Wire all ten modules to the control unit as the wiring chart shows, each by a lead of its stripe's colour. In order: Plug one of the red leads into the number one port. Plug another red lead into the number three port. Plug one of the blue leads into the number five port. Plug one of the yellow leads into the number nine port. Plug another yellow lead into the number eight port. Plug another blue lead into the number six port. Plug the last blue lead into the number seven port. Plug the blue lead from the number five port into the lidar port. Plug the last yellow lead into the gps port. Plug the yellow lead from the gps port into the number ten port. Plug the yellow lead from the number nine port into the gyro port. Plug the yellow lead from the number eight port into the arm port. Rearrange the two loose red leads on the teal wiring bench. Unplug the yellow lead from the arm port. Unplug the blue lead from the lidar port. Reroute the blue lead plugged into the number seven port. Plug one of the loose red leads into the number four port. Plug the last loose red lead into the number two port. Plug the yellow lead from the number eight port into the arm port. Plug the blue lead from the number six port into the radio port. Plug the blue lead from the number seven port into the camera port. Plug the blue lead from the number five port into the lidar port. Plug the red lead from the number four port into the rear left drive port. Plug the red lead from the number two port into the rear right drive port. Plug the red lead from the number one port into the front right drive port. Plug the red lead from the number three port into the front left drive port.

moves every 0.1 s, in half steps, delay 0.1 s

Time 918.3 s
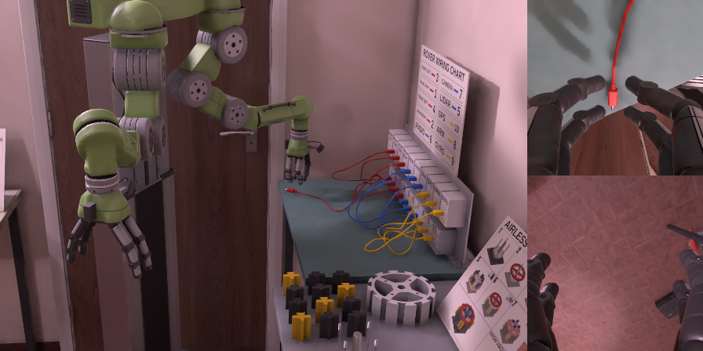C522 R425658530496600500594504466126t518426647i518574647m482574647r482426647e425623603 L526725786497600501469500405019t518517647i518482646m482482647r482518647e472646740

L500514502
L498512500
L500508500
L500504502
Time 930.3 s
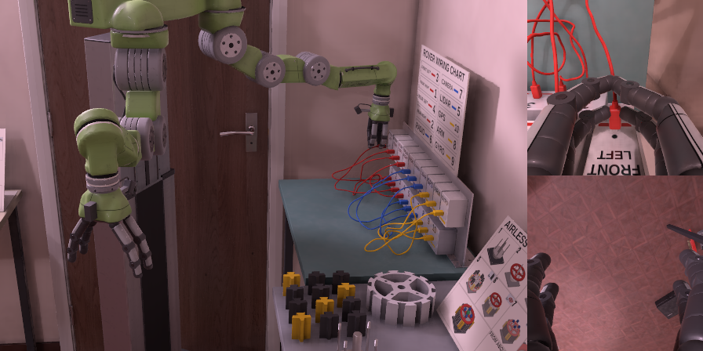C522 R425658530496600500594504466126t518426647i518574647m482574647r482426647e425623603 L601699815496600499484500599000t518500646i518494647m482489646r482512645e536619775

L496496498
hold
hold
hold
L500498500t500473481i500539470m500538475r500463477
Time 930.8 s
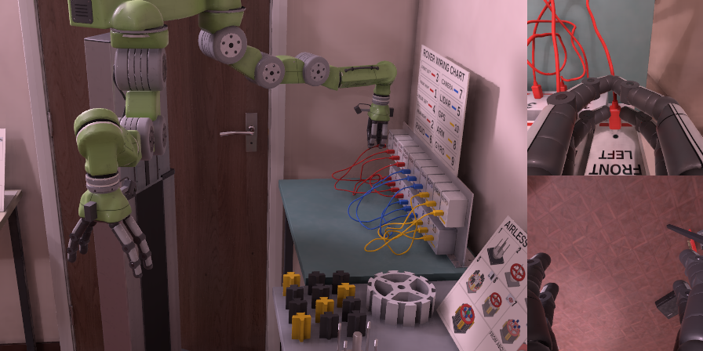C522 R425658530496600500594504466126t518426647i518574647m482574647r482426647e425623603 L601699815496600499484501599000t518500646i518494647m482489646r482512645e536620774

L502496500t500473482i500539471m500537476r500464478
L504496500t500471480i500541468m500539473r500462475
L504498500t500471479i500542467m500540472r500461474
L506498500
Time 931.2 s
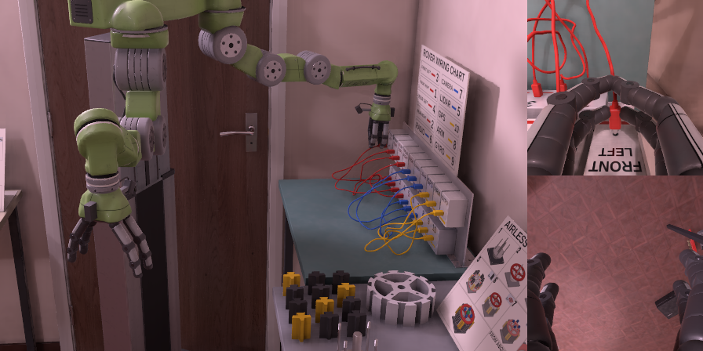C522 R425658530496600500594504466126t518426647i518574647m482574647r482426647e425623603 L602699815496600499484500599000t518500646i518494647m482489646r482512645e537618775

L504498500
L502496500
Li500542466
hold
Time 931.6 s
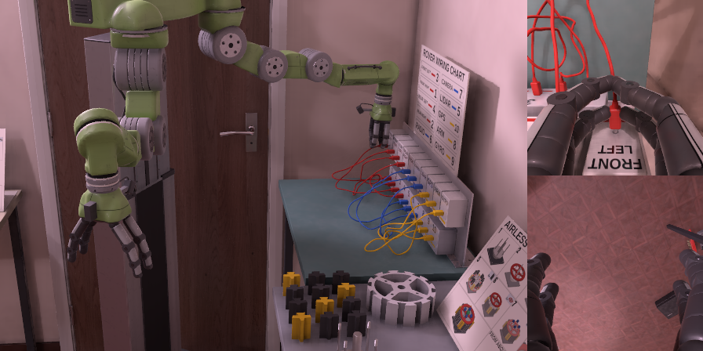C522 R425658530496600500594504466126t518426647i518574647m482574647r482426647e425623603 L602699815496600499484501599000t518500646i518494647m482489646r482512645e539616775

hold
L500498500
hold
L502498500502500498500
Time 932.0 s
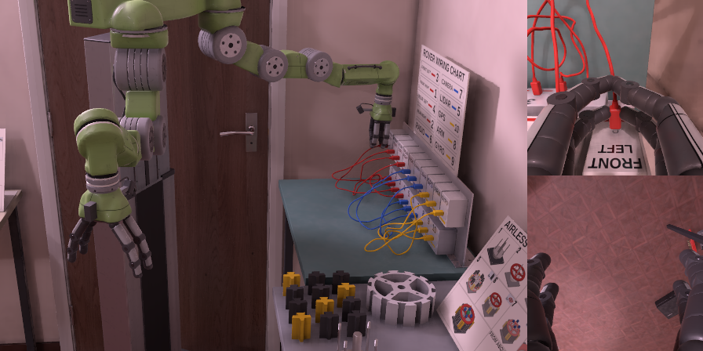C522 R425658530496600500594504466126t518426647i518574647m482574647r482426647e425623603 L603699815496600499484501599000t518500646i518494647m482489646r482512645e539616775

L504498500502500496500
L506496500500500494500
L508496500
L508496500500500496500
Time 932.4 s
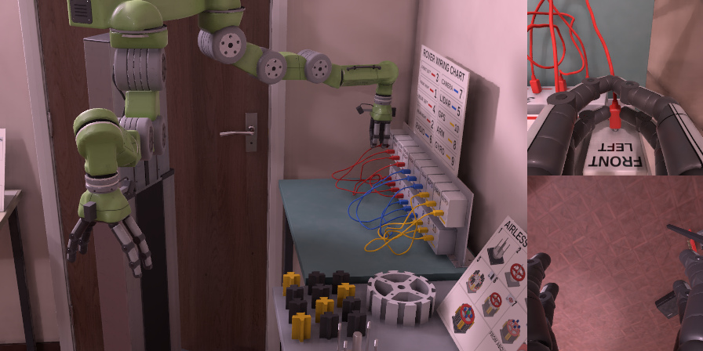C522 R425658530496600500594504466126t518426647i518574647m482574647r482426647e425623603 L603699815498600499484501599000t518500646i518494647m482489646r482512645e538617775

L510496502500500494500
L512496502
L512494502
L512496500
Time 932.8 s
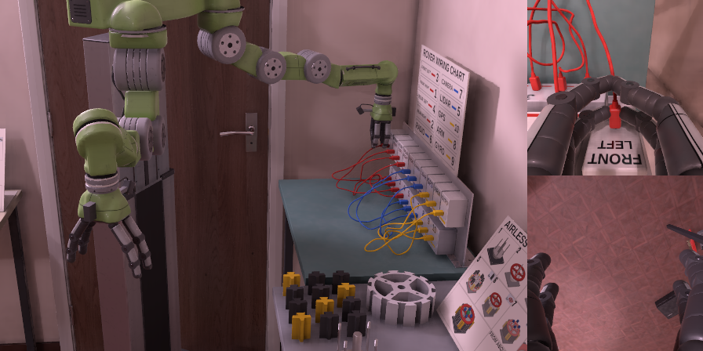C522 R425658530496600500594504466126t518426647i518574647m482574647r482426647e425623603 L604699815500600499484501599000t518500646i518494647m482489646r482512645e538617775

L512496500
hold
hold
hold
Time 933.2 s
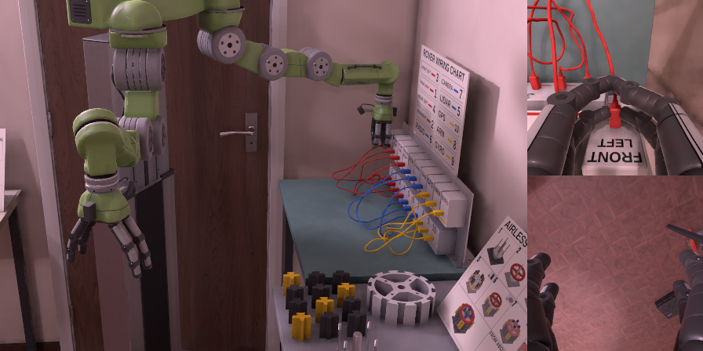C522 R425658530496600500594504466126t518426647i518574647m482574647r482426647e425623603 L605699815500600499484501599000t518500646i518494647m482489646r482512645e539616775

hold
L510496500
L508496500
L506496500
L502496500
L500498498
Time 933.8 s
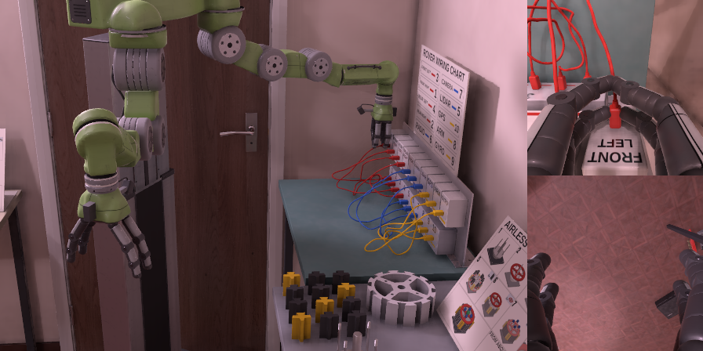C522 R425658530496600500594504466126t518426647i518574647m482574647r482426647e425623603 L605699815500600499484501599000t518500646i518494647m482489646r482512645e538617775

L498498498
L498498498500500500500
L496498498
hold
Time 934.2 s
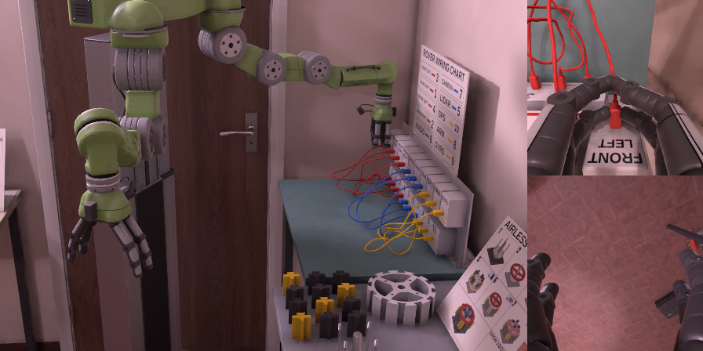C522 R425658530496600500594504466126t518426647i518574647m482574647r482426647e425623603 L604699815500600499484501599000t518500646i518494647m482489646r482512645e538618775

hold
hold
L494498498
L492498498
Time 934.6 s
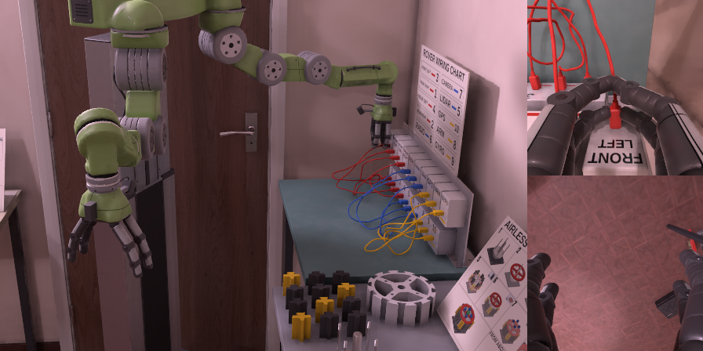C522 R425658530496600500594504466126t518426647i518574647m482574647r482426647e425623603 L604699815500600499483501599000t518500646i518494647m482489646r482512645e537619775

hold
hold
hold
L496498500t500471480i500541467m500539473
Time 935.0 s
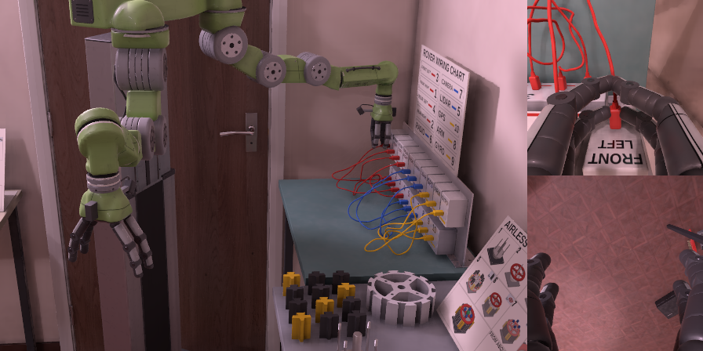C522 R425658530496600500594504466126t518426647i518574647m482574647r482426647e425623603 L604699815500600499483501599000t518500646i518494647m482489646r482512645e537619775

L498498500t500481487i500531478m500530482r500470483
Lt500501497i500508493m500511495r500489495
Lt500516501i500490499m500495501r500504501
L496496500t500517501i500488500m500493501r500506501
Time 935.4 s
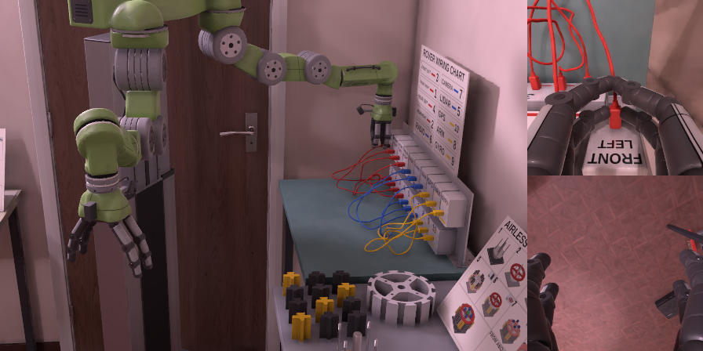C522 R425658530496600500594504466126t518426647i518574647m482574647r482426647e425623603 L604699815500600499484501599000t518505645i518494645m482488646r482514646e537618775

L492496500m500493500r500506501
L494492500
L496490498m500499500r500501500
L500486498
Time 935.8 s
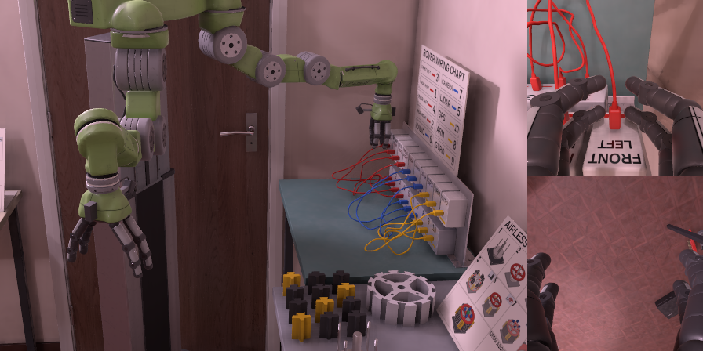C522 R425658530496600500594504466126t518426647i518574647m482574647r482426647e425623603 L604698815500600499484501599019t518518647i518483647m482481646r482519647e537619775

L498482500r500499500
L490470500
L480460496500500498500
L470454483500500494500e460532479
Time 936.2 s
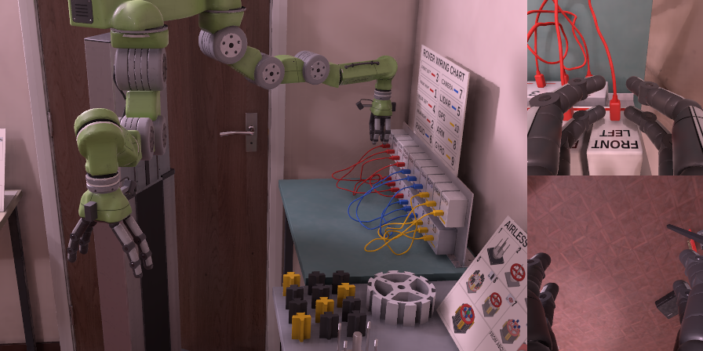C522 R425658530496600500594504466126t518426647i518574647m482574647r482426647e425623603 L603693815501600499484501599020t518518647i518482647m482482647r482518647e536618774

L463454467500500492500
L469468441500502490500
L480484420500504490500
L490492412500504490500
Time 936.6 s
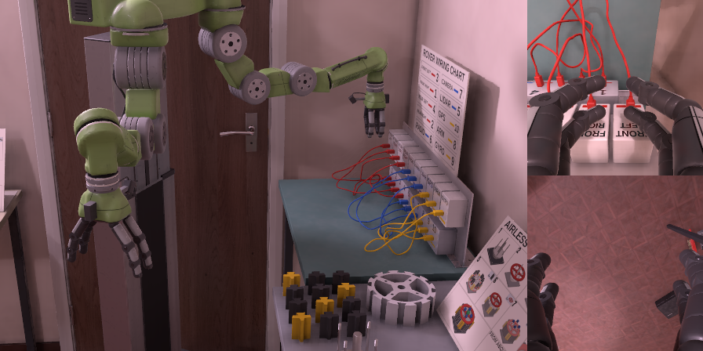C522 R425658530496600500594504466126t518426647i518574647m482574647r482426647e425623603 L598685804509600500485501599020t518518647i518482647m482482647r482518647e523628765

L494494410500504492500
L494494410498506492500
L492494412498506490500
L490496414498504490500
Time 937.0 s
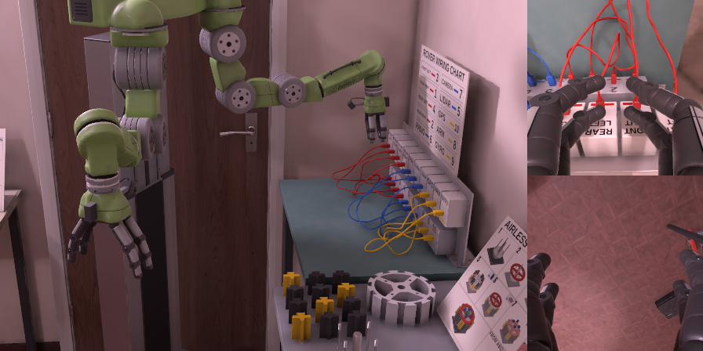C522 R425658530496600500594504466126t518426647i518574647m482574647r482426647e425623603 L597683785516599500488502599020t518518647i518482647m482482647r482518647e515634754

L490496414500504490500
L492496412500506490500
L496498412498506490500
L502504414498508488500
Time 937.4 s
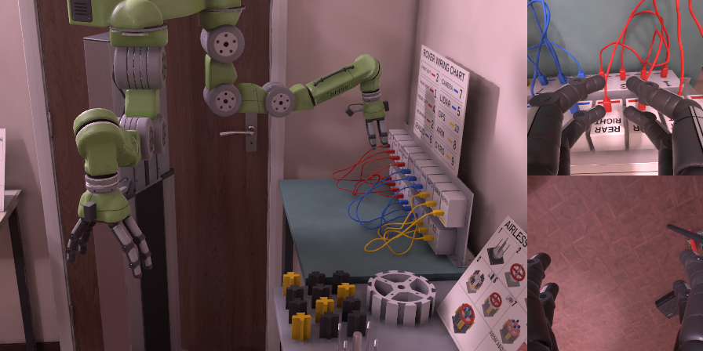C522 R425658530496600500594504466126t518426647i518574647m482574647r482426647e425623603 L596682769523597500492502600020t518518647i518482647m482482647r482518647e509637748

L506510414498510486500
L506510416498512486500
L506510418498512486500
L506514420496512486500
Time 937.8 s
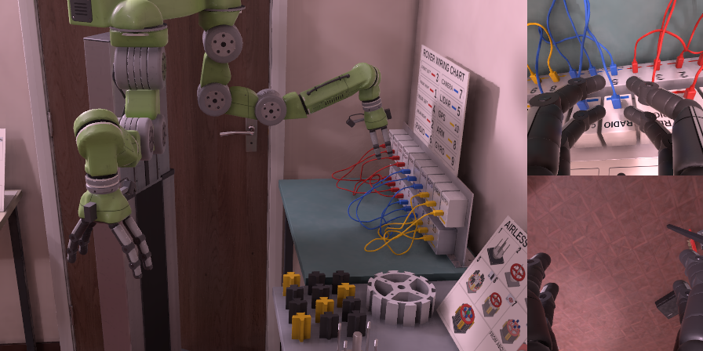C522 R425658530496600500594504466126t518426647i518574647m482574647r482426647e425623603 L599684747534594497500503600020t518518647i518482647m482482647r482518647e502643740

L509520428496510486500
L509538452498506488500
L508558478498504492500
L504564496498502494500
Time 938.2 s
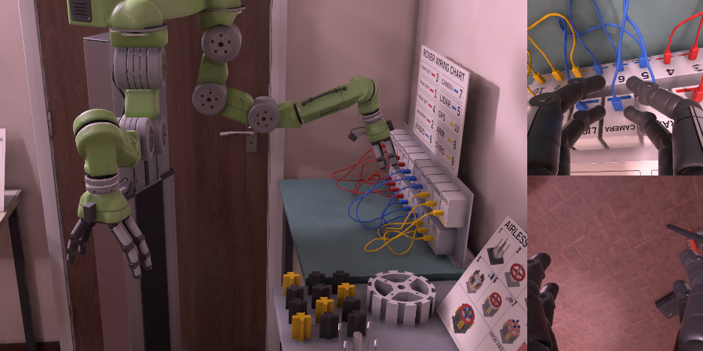C522 R425659530496600500594504466126t518426647i518574647m482574647r482426647e425623603 L602692736541591494506504600020t518518647i518482647m482482647r482518647e499648737

L504560504498500494500
L504552504498498494500
L506546504498494492500
L506542502500488492500
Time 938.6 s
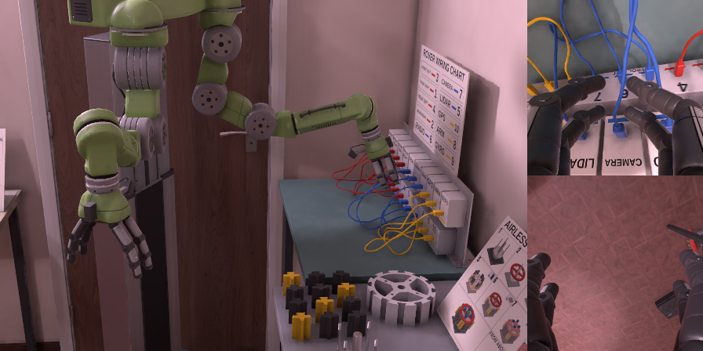C522 R425658530496600500594504466126t518426647i518574647m482574647r482426647e425623603 L604703736545589493504505600020t518518647i518482647m482482647r482518647e496653737

L506540500500484492500
L508536500500484490500
L508532500500484490500
L508528500500486492500
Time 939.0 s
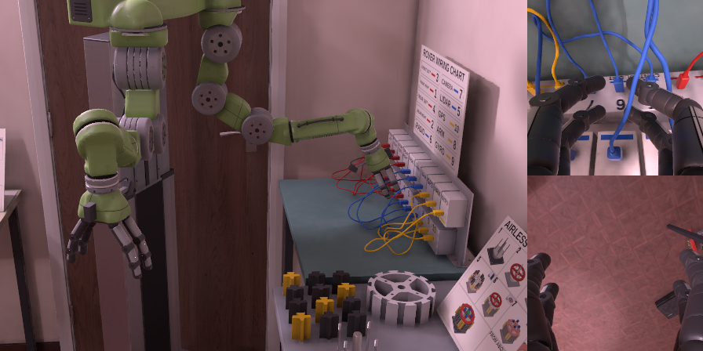C522 R425659530496600500594504466126t518426647i518574647m482574647r482426647e425623603 L605711736550586499493505600020t518518647i518482647m482482647r482518647e494656736

L506526500500488492500
L506524500500488492500
L506524502500490494500
L508520502500494496500
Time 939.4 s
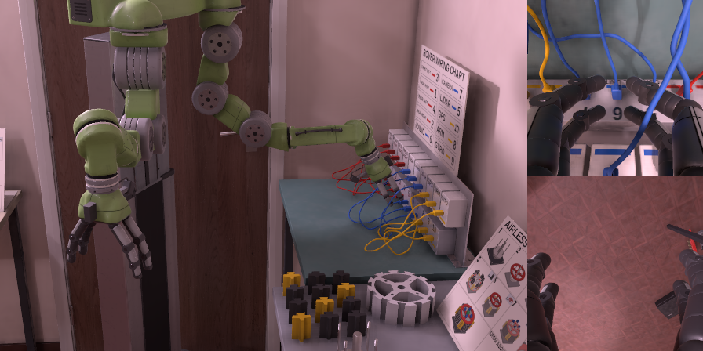C522 R425658530496600500594504466126t518426647i518574647m482574647r482426647e425623603 L607715736554584503485506599020t518518647i518482647m482482647r482518647e494658735

L506520502500496498500
L506516502
L508514504
L508512504
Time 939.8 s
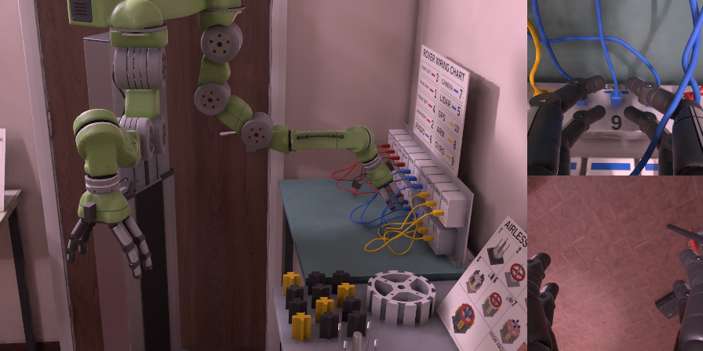C522 R425659530496600500594504466126t518426647i518574647m482574647r482426647e425623603 L608719736555584505483506598020t518518647i518482647m482482647r482518647e495659735

L506510502
L502508502
L502506502
Lt501499500
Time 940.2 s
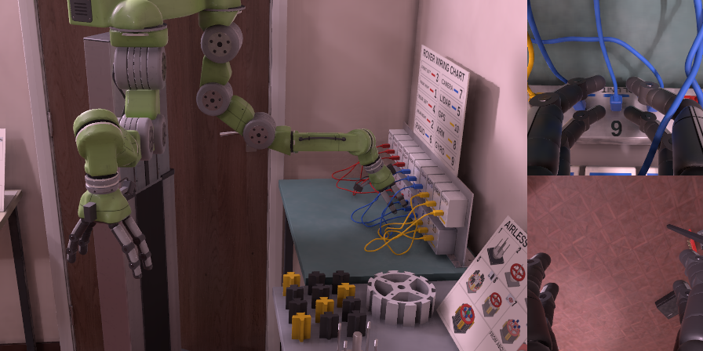C522 R425658530496600500594504466126t518426647i518574647m482574647r482426647e425623603 L610722736555584505483506598020t518518647i518482647m482482647r482518647e497659735

L502500502
L500500502
hold
hold
Lt499501500
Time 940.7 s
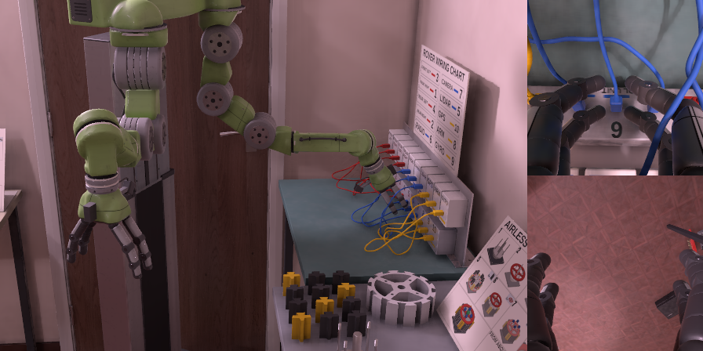C522 R425658530496600500594504466126t518426647i518574647m482574647r482426647e425623603 L610722736555583505483506598020t518518647i518482647m482482647r482518647e497659735

hold
hold
L500500504
hold
L500500504
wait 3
L500502502
L500504502
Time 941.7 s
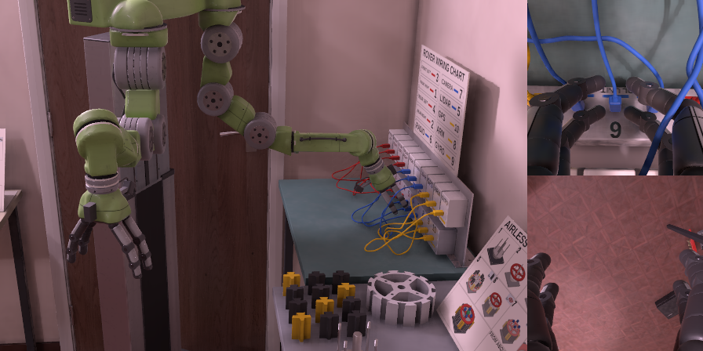C522 R425658530496600500594504466126t518426647i518574647m482574647r482426647e425623603 L610722737555583505483506598020t518518647i518482647m482482647r482518647e497659735

L502506504
L504508504
L506510504t501499500
L506512502
